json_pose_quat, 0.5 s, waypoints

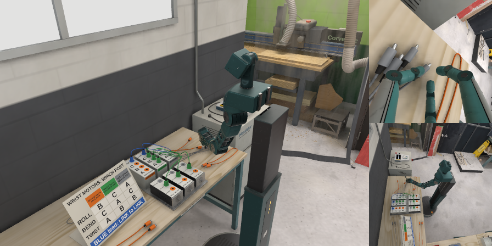R 436 -367 33, -33 -59 -74, -94 11 33, 28, tips 0 -23 152, 19 11 152, -19 11 152. Base. Camera -559 1183 1252, 56 -67 -48, -78 -63 -2
{"arm": {"position": [0.436, -0.367, 0.033], "rotation": [0.346, 0.660, -0.659, 0.098], "gripper": 0.028, "thumb": [0.000, -0.023, 0.152], "index": [0.019, 0.011, 0.152], "middle": [-0.019, 0.011, 0.152]}, "base": [0.000, 0.000, 0.000]}

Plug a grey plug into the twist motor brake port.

{"arm": {"position": [0.427, -0.362, 0.030], "rotation": [0.346, 0.660, -0.659, 0.097], "thumb": [0.000, -0.023, 0.153], "middle": [-0.019, 0.012, 0.152]}}
